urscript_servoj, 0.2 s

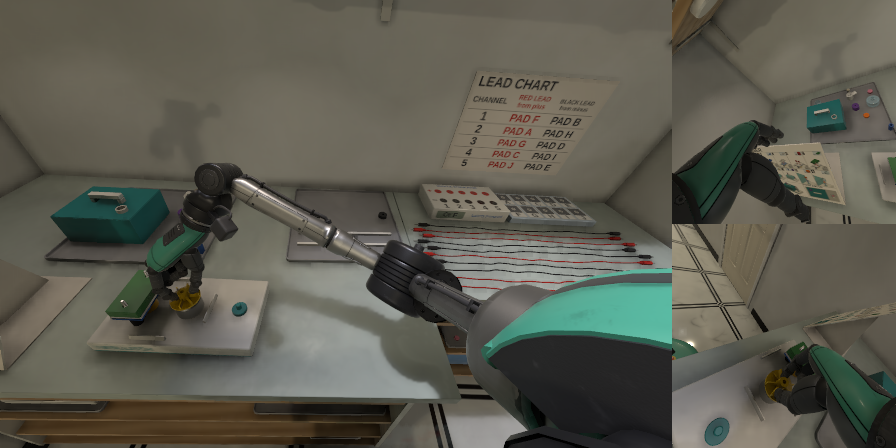R joints 59 16 -46 83 74 -86 -40, 498 26 904, -7 -1 -100, 1 100 -1, 3, tips 15 40 124, 15 71 125, 6 45 62, -10 43 56, -22 42 51. L joints 99 37 -38 75 54 -108 19, 590 287 1250, 0 0 -100, -100 -1 0, 96, tips 15 12 123, 21 -106 124, 4 -106 125, -13 -107 122, -28 -104 102. Torso joints 245. Base. Head -31 33. Camera 131 -45 1308, 65 -43 -63, -50 -86 6
servoj([1.0306, 0.2781, -0.7994, 1.4493, 1.2969, -1.4953, -0.6964]) # right
rq_move(248) # right
set_thumb([0.015, 0.040, 0.124]) # right
set_index([0.015, 0.071, 0.125]) # right
set_middle([0.006, 0.045, 0.062]) # right
set_ring([-0.010, 0.043, 0.056]) # right
set_little([-0.022, 0.042, 0.051]) # right
servoj([1.7350, 0.6481, -0.6678, 1.3014, 0.9500, -1.8772, 0.3390]) # left
rq_move(0) # left
set_thumb([0.015, 0.012, 0.123]) # left
set_index([0.021, -0.106, 0.124]) # left
set_middle([0.004, -0.106, 0.125]) # left
set_ring([-0.013, -0.107, 0.122]) # left
set_little([-0.028, -0.104, 0.102]) # left
set_torso([0.245])
set_base([0.000, 0.000, 0.0000])
set_head([-0.5331, 0.5786])

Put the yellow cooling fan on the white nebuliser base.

servoj([1.0214, 0.2785, -0.8027, 1.4486, 1.2917, -1.4865, -0.7018]) # right
rq_move(255) # right
set_thumb([0.016, 0.051, 0.120]) # right
set_index([0.016, 0.060, 0.123]) # right
set_middle([0.006, 0.044, 0.063]) # right
set_ring([-0.011, 0.044, 0.055]) # right
set_base([0.000, 0.000, 0.0001])
